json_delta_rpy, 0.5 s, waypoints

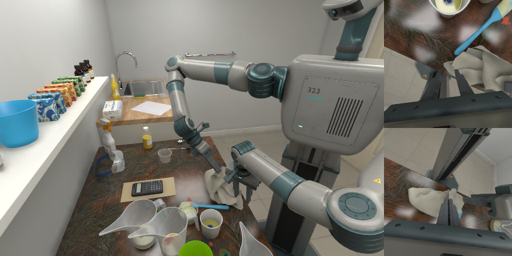R 199 -344 914, -25 54 -81, 55 76 34, 2. L 235 -204 857, -20 2 -98, -12 -99 0, 44. Camera 862 -38 1508, -73 -50 -46, -56 83 0

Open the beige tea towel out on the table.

{"right": {"position": {"x": -0.1, "y": 0.5, "z": 0.2}}, "left": {"position": {"x": 15.0, "y": 41.2, "z": 39.0}, "rotation": {"roll": -0.3, "pitch": -6.8, "yaw": -7.7}, "grip": 0.36}}
